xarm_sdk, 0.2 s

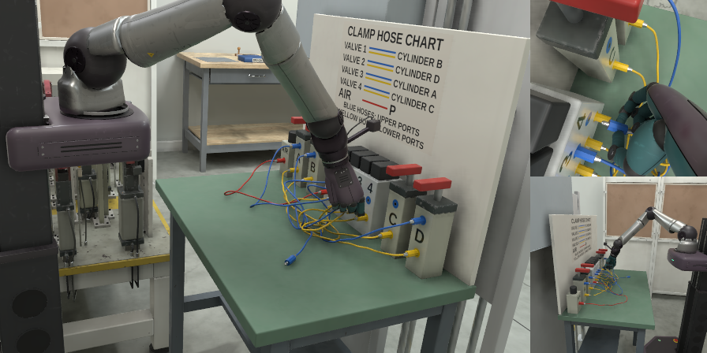R 602 -181 945, 51 45 -73, -9 -82 -57, 1, tips 16 35 106, 19 57 109, 6 45 62, -11 44 55, -23 42 50. Base. Camera -162 -1027 1393, 49 81 -33, 86 -50 7
arm.set_servo_cartesian([602.2, -180.6, 945.2, -142.1, -21.8, -22.7])
arm.set_gripper_position(9)
arm.move_thumb(16.4, 34.8, 105.7)
arm.move_index(19.0, 56.6, 108.9)
arm.move_middle(6.2, 45.0, 61.9)
arm.move_ring(-10.7, 43.5, 55.0)
arm.move_little(-22.7, 42.1, 50.3)
base.move(0.0, 0.0, 0.0)

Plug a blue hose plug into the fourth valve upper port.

arm.set_servo_cartesian([608.9, -179.4, 940.3, -142.1, -21.7, -22.7])
arm.set_gripper_position(0)
arm.move_thumb(18.4, 44.8, 101.3)
arm.move_index(20.5, 45.1, 102.4)
arm.move_middle(6.2, 44.9, 62.0)
arm.move_ring(-10.7, 43.5, 56.0)
arm.move_little(-22.2, 42.0, 50.4)
base.move(0.2, 0.0, 0.0)
